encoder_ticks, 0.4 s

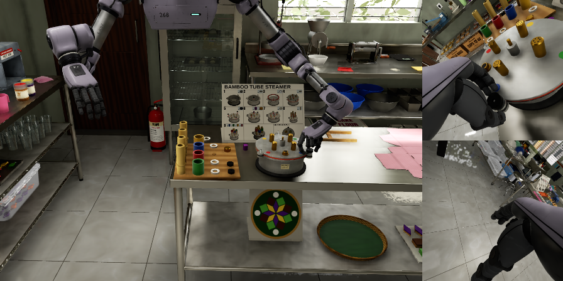R joints 11 30 122 48 -92 -11, 481 -310 414, 0 0 -100, 82 57 0, 96, tips 15 -12 123, 26 105 124, 5 106 125, -16 106 122, -40 102 103. L joints -2 42 65 81 -84 -115, 280 505 117, -1 1 -100, -1 100 1, 40, tips 15 -19 124, 23 -74 126, 5 -73 126, -12 -42 61, -27 -39 55. Torso joints 706. Base. Camera 1582 -103 806, -90 13 -43, 14 99 0
2178,2394,3438,2595,1001,1917,96,15,-12,123,26,105,124,5,106,125,-16,106,122,-40,102,103,2023,2531,2788,2965,1097,738,40,15,-19,124,23,-74,126,5,-73,126,-12,-42,61,-27,-39,55,706,0,0,2048

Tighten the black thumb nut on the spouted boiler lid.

2178,2393,3438,2594,1000,1917,96,15,-12,123,26,105,124,5,106,125,-16,106,122,-40,102,103,1772,2615,2994,3104,1574,1226,40,15,-19,124,23,-74,126,5,-74,126,-12,-41,65,-27,-37,59,706,0,0,2048
